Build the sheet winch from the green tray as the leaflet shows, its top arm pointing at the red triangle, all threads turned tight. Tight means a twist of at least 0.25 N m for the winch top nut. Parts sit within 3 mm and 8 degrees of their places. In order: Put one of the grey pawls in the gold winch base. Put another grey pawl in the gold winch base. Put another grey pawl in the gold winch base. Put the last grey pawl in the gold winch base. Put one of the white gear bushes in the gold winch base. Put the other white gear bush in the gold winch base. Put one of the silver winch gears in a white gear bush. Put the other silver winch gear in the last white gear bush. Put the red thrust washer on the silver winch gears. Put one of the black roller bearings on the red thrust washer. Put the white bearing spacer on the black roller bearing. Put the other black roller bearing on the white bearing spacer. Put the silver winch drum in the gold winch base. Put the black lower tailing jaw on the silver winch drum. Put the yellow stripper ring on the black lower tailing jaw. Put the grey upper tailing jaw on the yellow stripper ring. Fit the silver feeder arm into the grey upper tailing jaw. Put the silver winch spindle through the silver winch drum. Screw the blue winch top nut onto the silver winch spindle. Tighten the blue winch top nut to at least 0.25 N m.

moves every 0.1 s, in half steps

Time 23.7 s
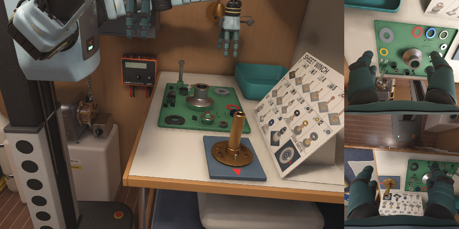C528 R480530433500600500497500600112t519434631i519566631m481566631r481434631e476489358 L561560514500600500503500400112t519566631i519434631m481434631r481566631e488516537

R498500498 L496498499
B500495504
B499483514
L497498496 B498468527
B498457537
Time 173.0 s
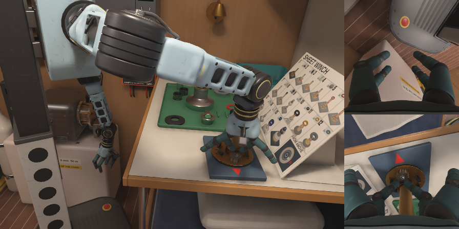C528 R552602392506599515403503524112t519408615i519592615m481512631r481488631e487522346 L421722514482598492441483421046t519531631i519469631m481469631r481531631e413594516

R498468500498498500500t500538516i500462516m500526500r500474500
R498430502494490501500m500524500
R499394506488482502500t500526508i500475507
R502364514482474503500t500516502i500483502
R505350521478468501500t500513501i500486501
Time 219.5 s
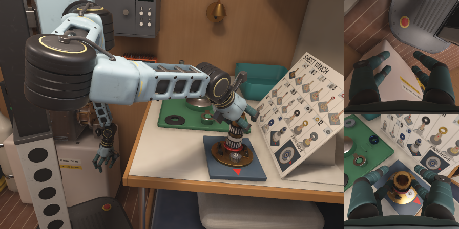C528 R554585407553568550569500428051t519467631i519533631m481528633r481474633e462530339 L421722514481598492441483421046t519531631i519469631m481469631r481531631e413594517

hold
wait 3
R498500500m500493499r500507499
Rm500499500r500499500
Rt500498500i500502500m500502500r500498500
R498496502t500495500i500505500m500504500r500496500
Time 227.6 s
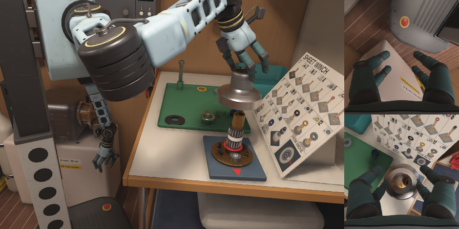C528 R555548412549583526545501411075t519454631i519545631m481535635r481465635e482527344 L421722514481598492441483421046t519531631i519469631m481469631r481531631e413594516

R506518446
R500520474
R498514490500502498500
hold
R496500499
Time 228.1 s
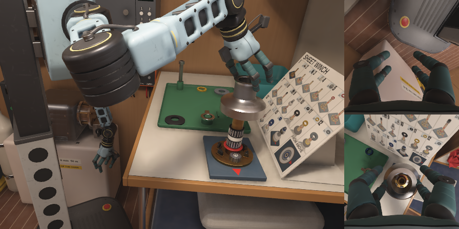C528 R556552407550583525544501410075t519454631i519545631m481535635r481465635e477529342 L421722514481598492441483421046t519531631i519469631m481469631r481531631e413594517

hold
hold
hold
hold
hold
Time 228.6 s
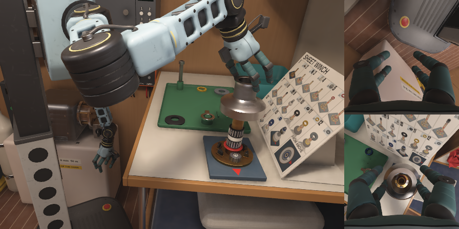C528 R556552407550583525544501410075t519454631i519545631m481535635r481465635e476529342 L421722514481598492441483421046t519531631i519469631m481469631r481531631e413594517

hold
hold
R494494503
hold
hold
hold
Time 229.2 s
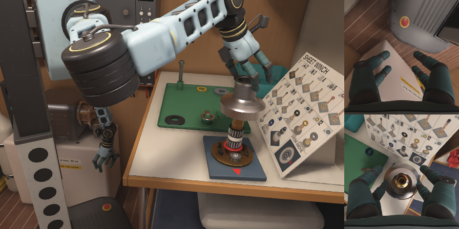C528 R556552407550583525544501410075t519454631i519545631m481535635r481465635e477529342 L421722514481598492441483421046t519531631i519469631m481469631r481531631e413594517

R494504501498500502500
R492512501496500503500
R492524501
R492532501
R494552501
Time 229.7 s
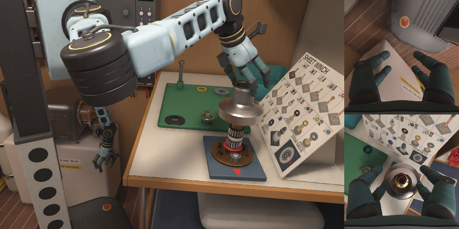C528 R555556407549584524544500410075t519454631i519545631m481535635r481465635e476529342 L421722514481598492441483421046t519531631i519469631m481469631r481531631e413594517

R494568501
R494572501
R494566501
R496552501e494506499
R496544501
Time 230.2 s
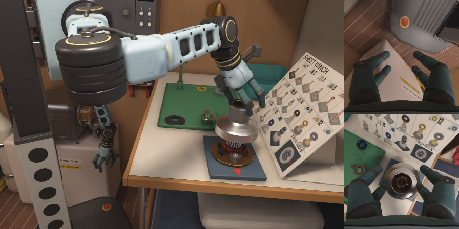C528 R555570407549584524544500410075t519454631i519545631m481535635r481465635e473529341 L421722514481598492441483421046t519531631i519469631m481469631r481531631e413594517

R496548501
R496558501
R494558499
R494550501
R494542501
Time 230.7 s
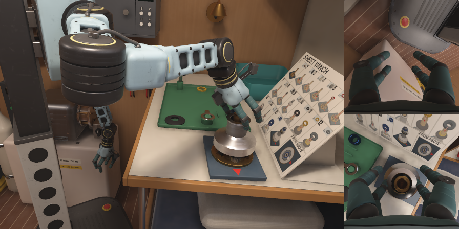C528 R555582407549584524544500410075t519454631i519545631m481535635r481465635e473529341 L421722514481598492441483421046t519531631i519469631m481469631r481531631e413594517

R494538501
R496530501
R498528500
hold
hold
